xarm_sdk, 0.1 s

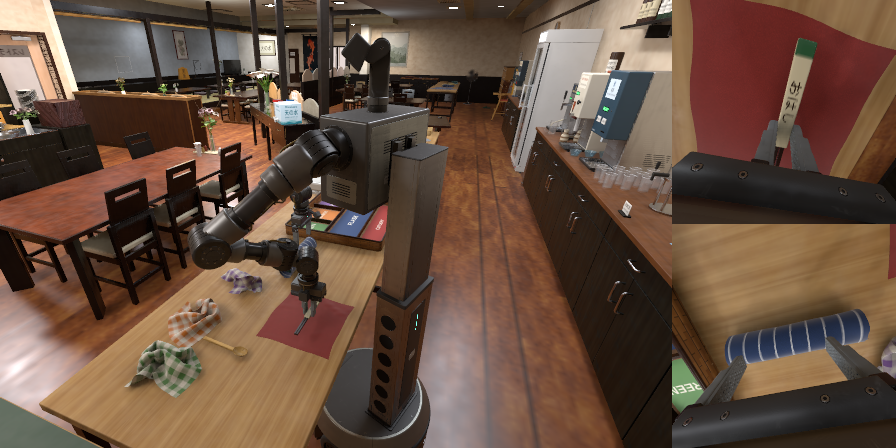R 394 17 118, 0 0 -100, -34 94 0, 110. L 94 283 47, 0 0 -100, -94 -34 0, 19. Base. Camera -557 909 841, 58 -68 -45, -76 -65 0
right.set_servo_cartesian([394.0, 17.3, 118.0, 179.7, 0.0, -160.1])
right.set_gripper_position(850)
left.set_servo_cartesian([94.3, 282.6, 46.7, -180.0, 0.2, -70.2])
left.set_gripper_position(146)
base.move(0.0, 0.0, 0.0)

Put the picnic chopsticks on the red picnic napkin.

right.set_servo_cartesian([394.3, 17.2, 117.8, 179.7, 0.0, -160.1])
left.set_servo_cartesian([94.8, 282.4, 46.8, -180.0, 0.1, -70.2])
left.set_gripper_position(74)
base.move(0.2, 0.0, 0.0)
